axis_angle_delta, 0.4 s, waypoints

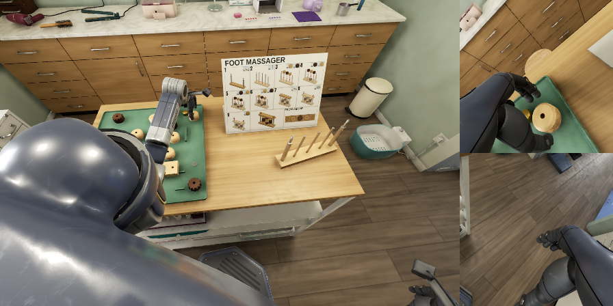R 276 -328 939, -17 12 -98, 80 -56 -21, 96, tips 15 -12 123, 21 106 124, 4 106 125, -13 107 122, -28 104 102. L 527 533 907, 0 0 -100, -81 -58 0, 61, tips 15 -9 124, 24 -86 126, 6 -86 125, -10 -40 66, -21 -39 59. Base. Head 33 56. Camera 92 41 1497, 47 31 -83, 55 -83 0

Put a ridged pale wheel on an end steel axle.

right position: 0.0 0.0 0.0; rotation: 0.99 -0.11 0.00 0.1
left position: 0.0 0.0 -1.6; rotation: 0.29 -0.94 -0.18 0.1; gripper: 6.0; thumb: 0.0 0.0 0.0; index: 0.0 0.1 0.0; middle: 0.0 0.1 0.0; ring: 0.0 0.0 0.0; little: 0.0 0.0 0.0
base: 0.0 0.0 0.0
head: -0.1 0.0
